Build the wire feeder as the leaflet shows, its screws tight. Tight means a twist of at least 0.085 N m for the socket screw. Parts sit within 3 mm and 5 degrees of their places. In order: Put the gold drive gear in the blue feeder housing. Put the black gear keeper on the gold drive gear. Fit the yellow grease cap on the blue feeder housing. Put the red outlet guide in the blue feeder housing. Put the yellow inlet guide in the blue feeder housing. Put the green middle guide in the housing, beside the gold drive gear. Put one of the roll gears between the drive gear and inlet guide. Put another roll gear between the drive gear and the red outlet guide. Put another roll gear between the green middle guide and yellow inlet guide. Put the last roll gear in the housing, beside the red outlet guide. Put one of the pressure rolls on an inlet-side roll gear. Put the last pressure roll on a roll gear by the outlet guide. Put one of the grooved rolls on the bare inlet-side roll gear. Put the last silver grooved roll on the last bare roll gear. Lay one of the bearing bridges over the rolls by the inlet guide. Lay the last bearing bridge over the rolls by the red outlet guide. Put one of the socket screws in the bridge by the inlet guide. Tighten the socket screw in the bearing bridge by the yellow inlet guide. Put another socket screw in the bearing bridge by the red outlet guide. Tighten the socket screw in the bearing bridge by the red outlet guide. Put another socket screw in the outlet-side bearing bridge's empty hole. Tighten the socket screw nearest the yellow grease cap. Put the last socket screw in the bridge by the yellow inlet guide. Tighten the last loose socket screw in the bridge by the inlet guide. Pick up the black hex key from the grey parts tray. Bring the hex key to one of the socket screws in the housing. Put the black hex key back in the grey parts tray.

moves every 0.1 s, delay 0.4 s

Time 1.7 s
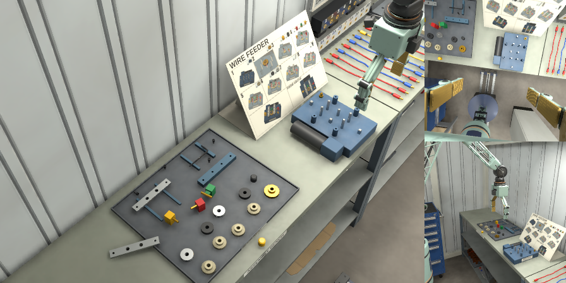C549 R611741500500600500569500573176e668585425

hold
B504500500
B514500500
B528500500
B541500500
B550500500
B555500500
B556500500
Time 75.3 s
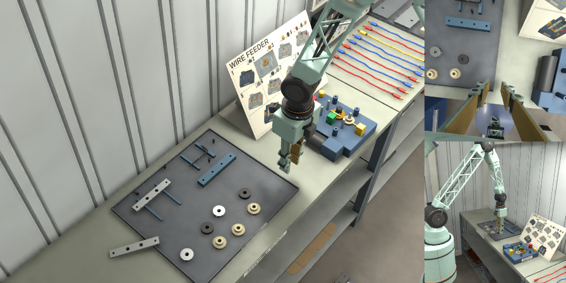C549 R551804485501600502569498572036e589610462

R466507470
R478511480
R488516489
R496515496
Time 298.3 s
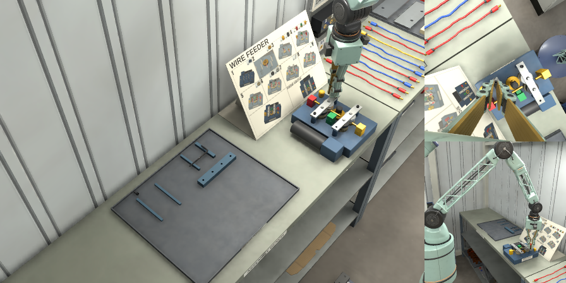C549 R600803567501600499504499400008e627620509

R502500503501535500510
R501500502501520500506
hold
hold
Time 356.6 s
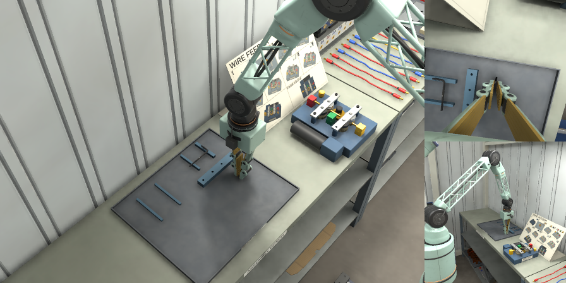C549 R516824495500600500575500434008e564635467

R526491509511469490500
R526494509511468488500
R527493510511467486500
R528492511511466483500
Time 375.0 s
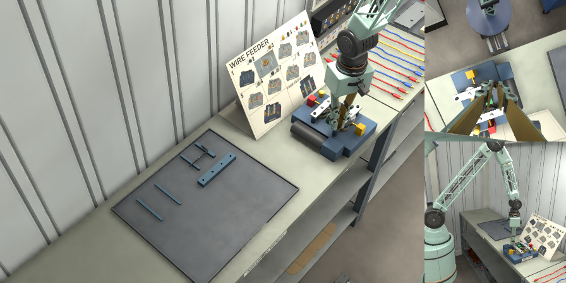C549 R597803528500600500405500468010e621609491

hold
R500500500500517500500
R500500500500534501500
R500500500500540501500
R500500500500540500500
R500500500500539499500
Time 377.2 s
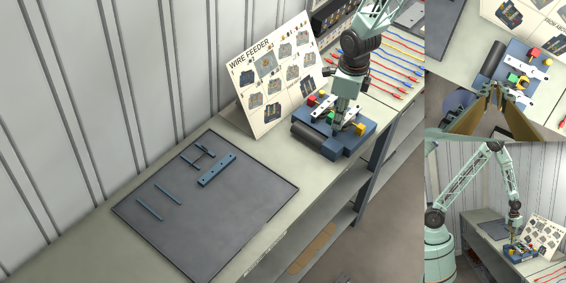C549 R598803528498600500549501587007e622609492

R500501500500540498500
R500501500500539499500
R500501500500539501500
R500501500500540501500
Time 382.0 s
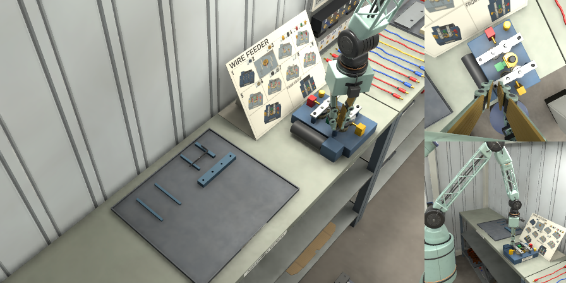C549 R597803528500600500597500523015e621609492

R500500500501461500500
R500500500501460500500
R500500500500460500500
R500500500500461500500
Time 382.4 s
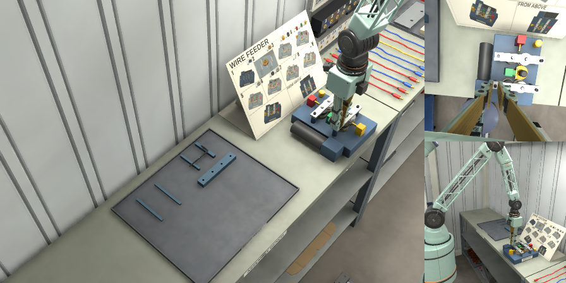C549 R597803528500600500572500570015e621609492

R500500500500461500500
R500500500500461500500
R500500500500461500500
R500500500500460500500
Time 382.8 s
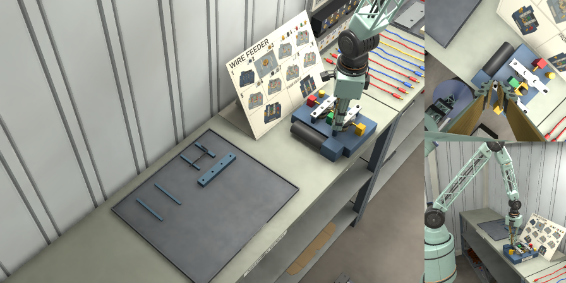C549 R597803528500600500511500599015e621609491

R500500500500460500500
R500500500500461500500
R500499500500461500500
R500500500500461500500
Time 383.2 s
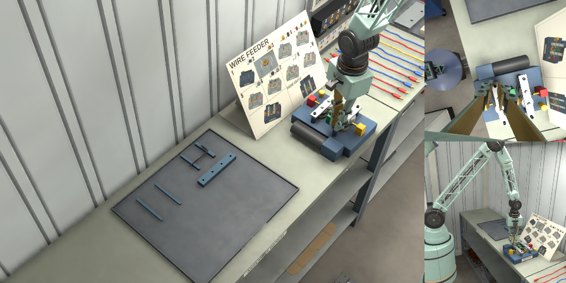C549 R597803528499600500452500588015e621609492

R500500500500461500500
R500500500500460500500
R500500500500460500500
R500500500500466500485
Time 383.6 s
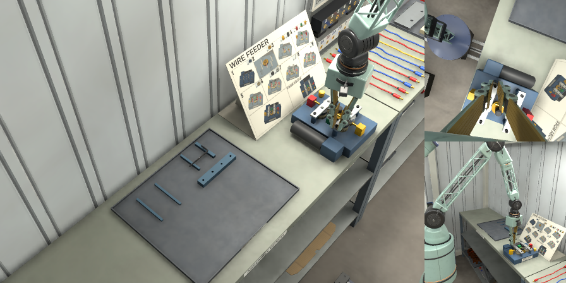C549 R597803528500600500410500544015e621609492

R500500500500481500500
hold
hold
hold
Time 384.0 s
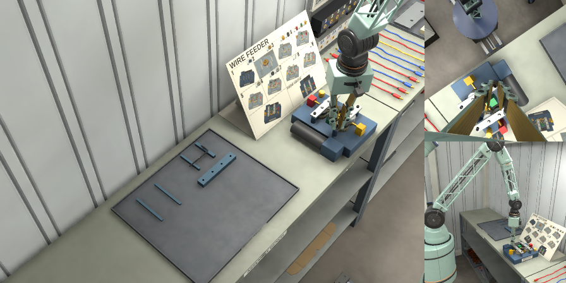C549 R597803528500600499401500484015e621609492

hold
R500500500501517500500
R500500500501534500500
R500500500500540500500
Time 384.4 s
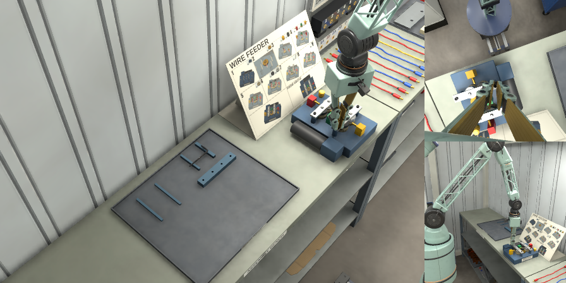C549 R597803528500600499405500468008e621609492

R500500501499539501500
R500500500500539500500
R500500500501539500500
R500500500500539500500
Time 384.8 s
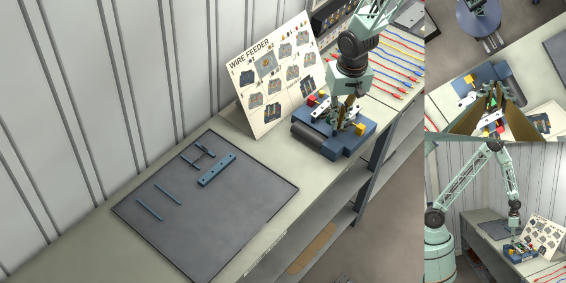C549 R597803528500600501400500493008e621609491

R500500500499539501500
R500500500500540500500
R500500500501540498500
R500500500500539500500
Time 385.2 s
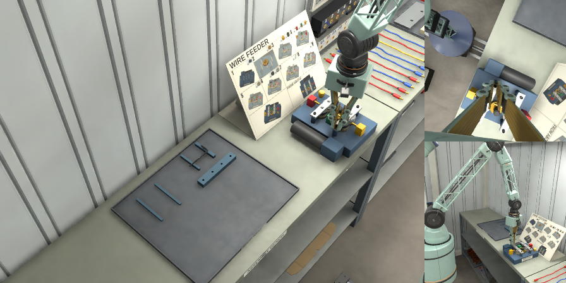C549 R597803528501600501414500552008e620609491

R500500500499539502500
R500500500500540501500
R500500500500540498500
R500500500500539499500
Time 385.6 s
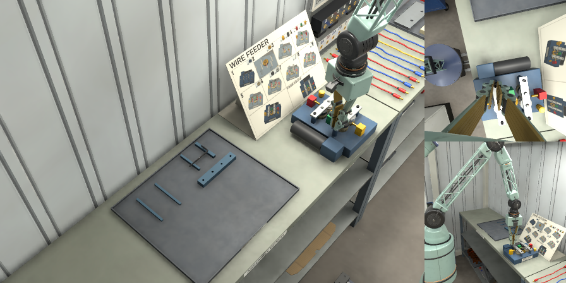C549 R597803528502600502460499592008e620609491

R500500500500540502500
R500500500500540502500
R500500500500539499500
R500500500499539498500
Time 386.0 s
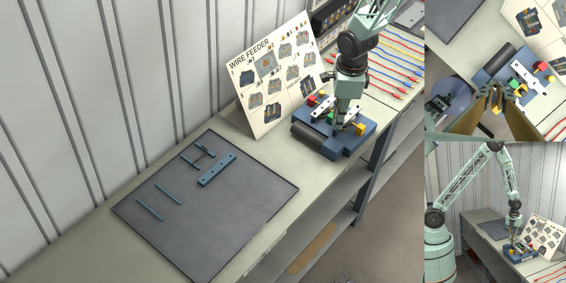C549 R597803528501600501520499598008e620609491

R500501500500539500500
R500501500500540502500
R500501500501540500500
R500501500500539499500
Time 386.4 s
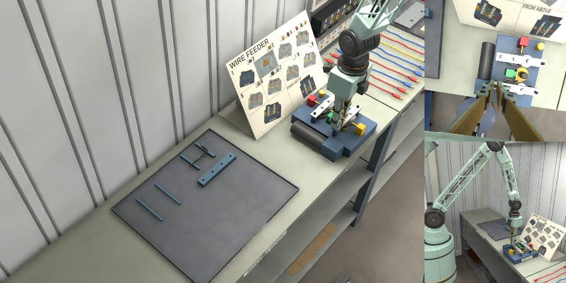C549 R597803528500600500573500569008e621609491

R500501500500539500500
R500501500500540501500
R500501500500540501500
R500501500500539500500
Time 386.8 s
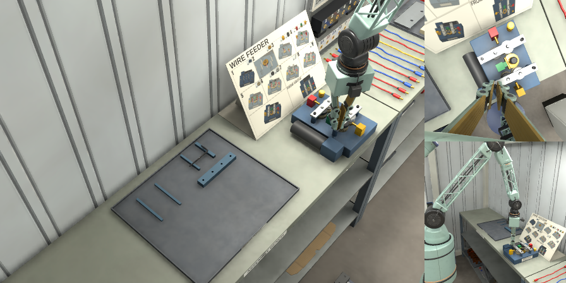C549 R597803528500600500598500522008e621609491

R500501500500539500500
R500501500500540500500
R500501500500540500500
R500501500500539500500
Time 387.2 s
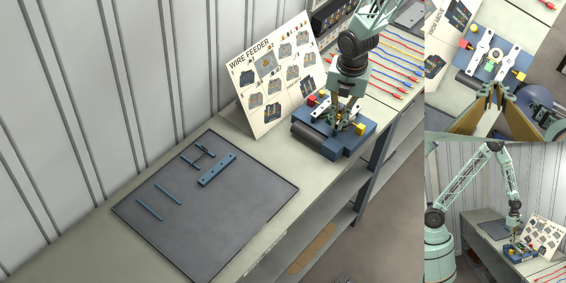C549 R597803528500600500592500462008e621609491

R500501500500539500500
R500501500500539501500
R500501500500540501500
R500501500500540500500
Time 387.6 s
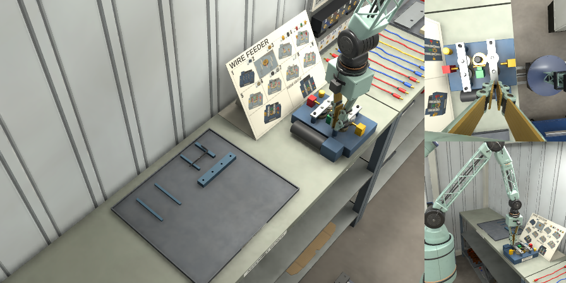C549 R597803528500600500547500412008e621609491

R500501500499539499500
R500501500499539500500
R500501500500535500510
R500501500501520500507
